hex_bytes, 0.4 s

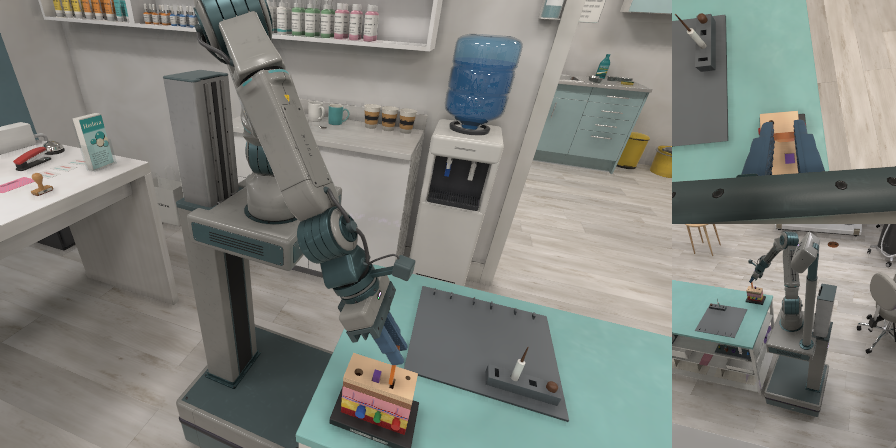R 120 467 410, 53 82 -19, -35 0 -94, 19. Base. Camera 666, 2 50 86, 100 -5 0

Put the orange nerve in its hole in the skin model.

7C77FD8737F0800816E63800800800
